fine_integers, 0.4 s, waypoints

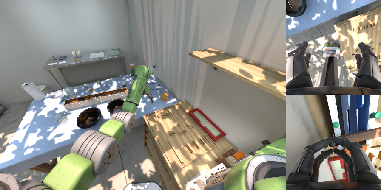R 246 -724 152, 0 0 -100, -16 99 0, 0, tips 18 -9 146, 18 7 144, -18 8 146, -18 -8 145. L 636 -38 293, 0 0 -100, 0 -100 0, 126, tips 18 74 147, 18 -74 147, -18 -74 147, -18 74 147. Base. Camera 118 -10 842, 73 -4 -69, -6 -100 0
24556,-72433,15151,-2458,31298,-20,0,1845,-866,14605,1842,705,14430,-1842,752,14564,-1842,-759,14518,63584,-3841,29287,-31396,-4,33,12610,1842,7399,14658,1842,-7408,14653,-1842,-7408,14653,-1842,7407,14654,0,0,0

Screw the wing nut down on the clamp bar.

24554,-72443,15153,11785,29137,-31,0,1841,-278,14401,1842,404,14339,-1842,55,14266,-1842,-59,14218,63507,-3748,29323,-31408,-2,14,12610,1842,7402,14657,1842,-7409,14653,-1842,-7409,14653,-1842,7410,14653,-6,0,0
